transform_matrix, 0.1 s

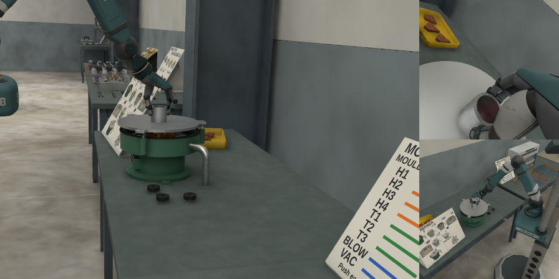R 588 56 212, 4 6 -100, 100 -1 4, 42, tips 16 19 124, 25 77 126, 6 75 126. Base. Camera 7 -1385 482, 46 86 -23, 89 -46 4
matrix: 0.006 0.999 0.044 0.588 0.998 -0.009 0.063 0.056 0.063 0.043 -0.997 0.212; gripper: 0.042; thumb: 0.016 0.019 0.124; index: 0.025 0.077 0.126; middle: 0.006 0.075 0.126
base: 0.000 0.000 0.000

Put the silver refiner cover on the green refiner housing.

matrix: 0.009 0.999 0.049 0.590 0.998 -0.012 0.062 0.054 0.062 0.048 -0.997 0.213; gripper: 0.027; thumb: 0.021 0.063 0.106; index: 0.021 0.050 0.118; middle: 0.006 0.052 0.117
